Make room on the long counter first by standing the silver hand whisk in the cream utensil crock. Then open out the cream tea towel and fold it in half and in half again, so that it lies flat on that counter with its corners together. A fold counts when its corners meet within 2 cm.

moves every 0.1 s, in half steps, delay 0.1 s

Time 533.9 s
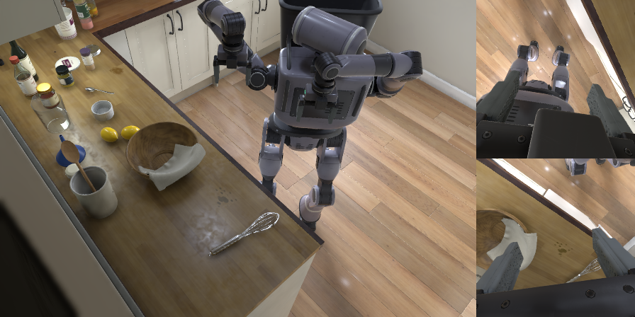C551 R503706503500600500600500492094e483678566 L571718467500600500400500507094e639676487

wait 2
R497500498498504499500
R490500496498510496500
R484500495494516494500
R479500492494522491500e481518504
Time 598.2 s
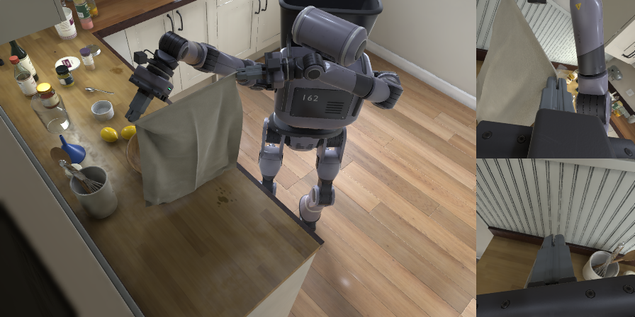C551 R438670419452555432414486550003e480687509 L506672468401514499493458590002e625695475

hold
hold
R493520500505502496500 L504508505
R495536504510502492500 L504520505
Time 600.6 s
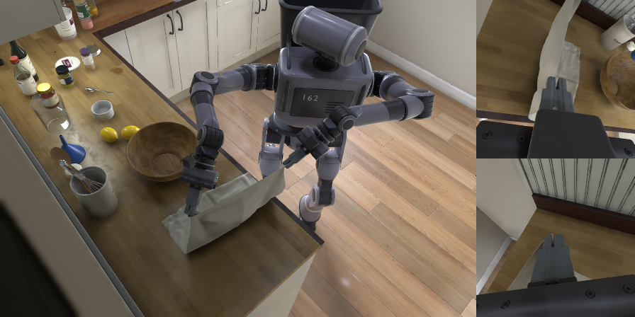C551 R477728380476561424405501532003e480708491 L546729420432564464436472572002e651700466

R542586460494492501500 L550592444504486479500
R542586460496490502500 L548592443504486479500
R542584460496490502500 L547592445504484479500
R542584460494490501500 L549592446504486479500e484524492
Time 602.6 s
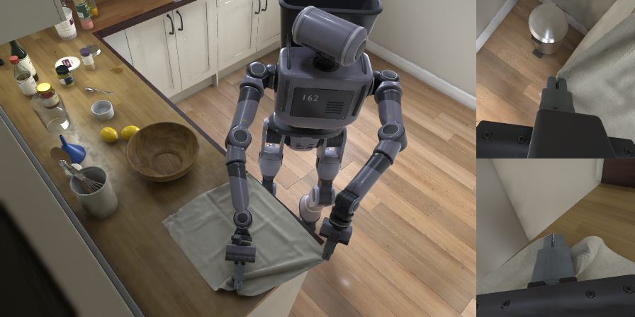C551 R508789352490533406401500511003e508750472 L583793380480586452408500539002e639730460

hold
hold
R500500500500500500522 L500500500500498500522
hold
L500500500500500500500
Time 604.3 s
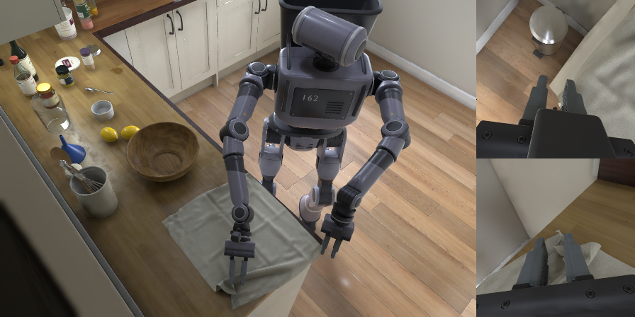C551 R507783354490545411401500511025e504737472 L583787380480586452408500539024e641726460

R482464531531504496500 L489458524503506499500
R472468537529506495500 L475464543507514497500
R461476544527508495500 L459474564509520496500
R446484548522510495500 L447482580510524495500
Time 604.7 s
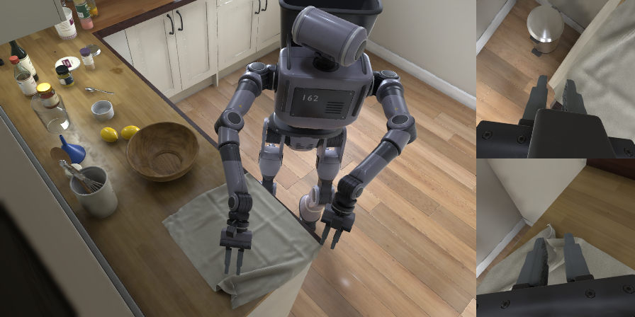C551 R503775362489565425401501514025e497728475 L580777388478587456411500545024e644718460

R438486549519510496500 L443486587510528495500e493472507
R438488549519512496500 L441488590510530495500e487474509
R438488549519512496500 L439490592512530496500
R439490551519512496500 L439490592512530496500
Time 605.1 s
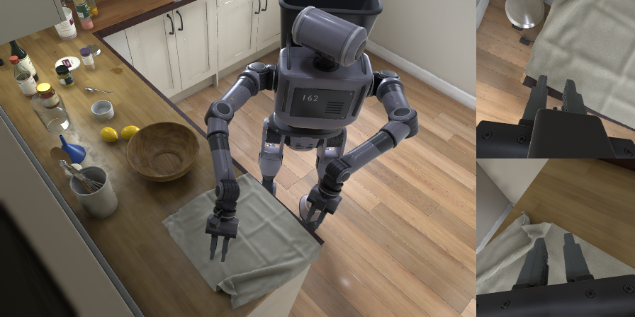C551 R492772371487575435402501521025e491724478 L569775404474590466420500560024e643713462

R439490551521512497500 L441490590512530496500
R440496550519512496500 L438496586508530498500
R440504550518512495500 L438504579502530504500
R442516551516512494500 L437510574498530511500
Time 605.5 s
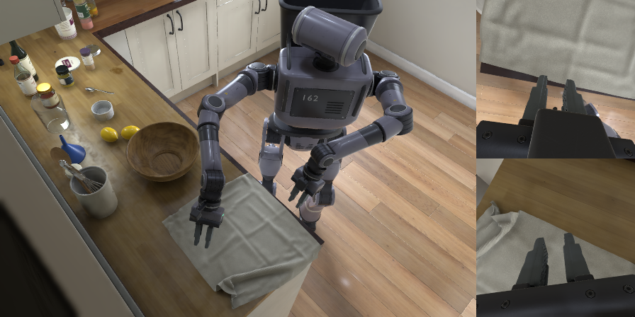C551 R479770382484584447404501529025e484721483 L556773423471593479435496576024e638712463

R446524548516514494500 L437516569494530513500
R447528550516514494500 L437520566492530516500
R446528551515512495500 L435520565492532516500e483512501
R446528551513512494500 L436520564492532516500e477514502
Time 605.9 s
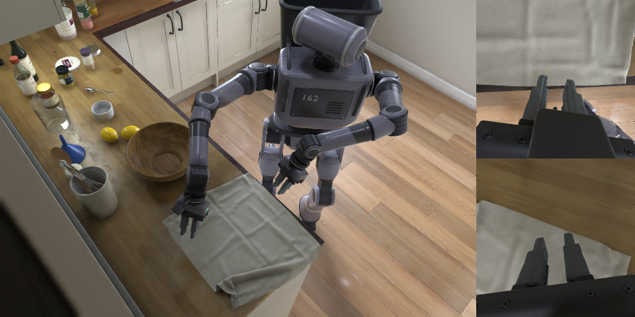C551 R467775392484590459408501538025e479722487 L543776438459589484454495588024e635714463

R447526550514512492500 L437520566491532518500
R445528550516512494500 L439520566491530518500
R447524550515512495500 L438518565492530516500
R453522544512512496500 L444516559493528515500
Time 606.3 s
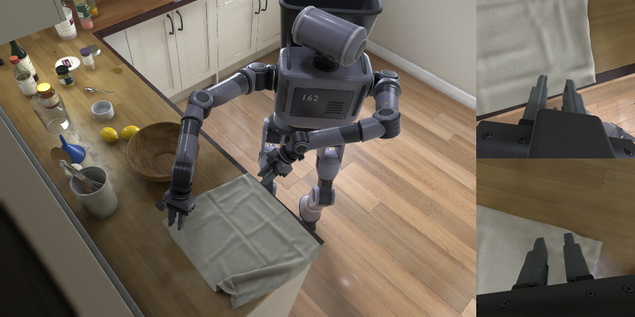C551 R455781404486595471412501547025e473724492 L528781454443582490479497598024e628719464

R460520536510510495500 L455514549494522513500
R471514527508508495500 L468510536496516510500
R480508516506504499500 L479506522497512505500
R489504510503502499500 L488502511498506503500
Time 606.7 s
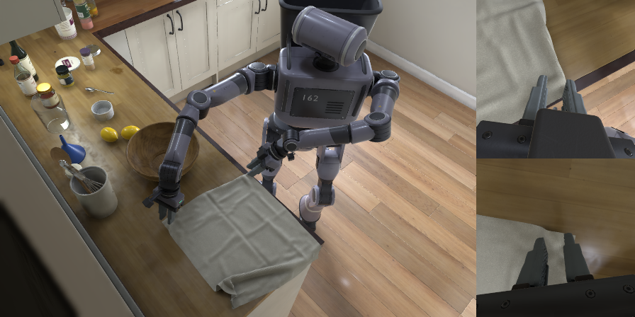C551 R448784411487597478415501552025e472726493 L520783463436577496493499600024e624723465

hold
hold
hold
R501508498 L506508494499498497500
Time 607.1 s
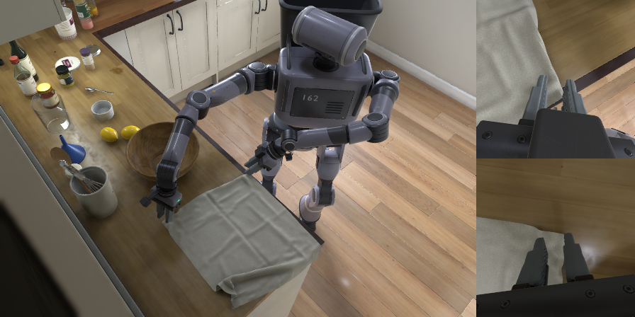C551 R446785412488597479415500553025e472726493 L518784464435576497496500600024e623723465

R499518497 L511518486500498493500
R498532496 L519534477500496488500
R498540496 L523544472500494486500
R498540496 L518542478500494488500
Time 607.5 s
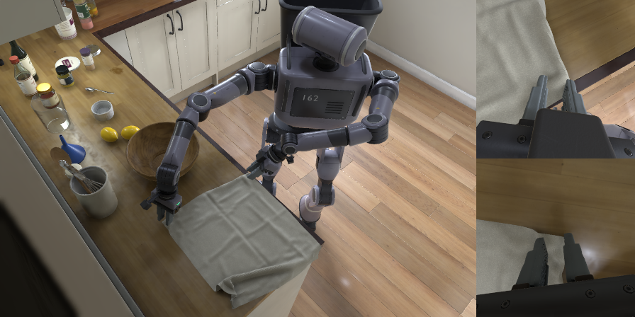C551 R446790412488597479415500553025e473728493 L521789461440580496494500600024e623725465

R499532497 L508534491
R500524500 L504526498499500497500
R500516500 L500516500
hold
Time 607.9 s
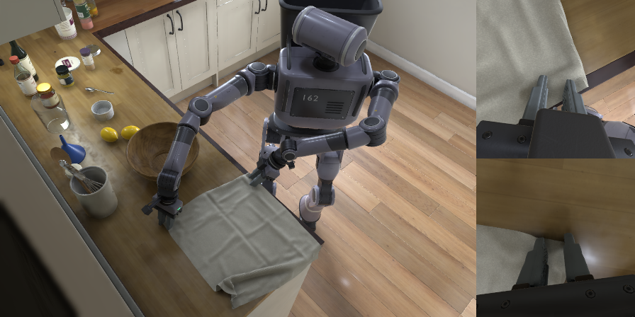C551 R446796411488597479415501553025e474732491 L523795459443582495492501600024e623728465

hold
R498506499502500501492 L501504498500500500493
R498504499502500501490 L501504498500500500490
R500504500500500500490 L500506500500500500490
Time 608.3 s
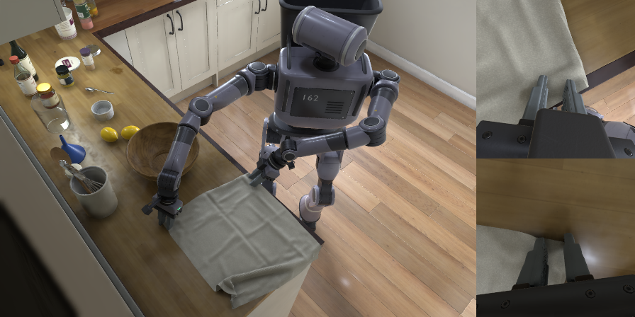C551 R446796411487597479415500553025e474732491 L523795459443582495492501600024e623728465

R499504502500500500490
L501504498499500497493
R498504499502500501493 L501504498499500497493
R499504502502500501495 L501504498500500500493
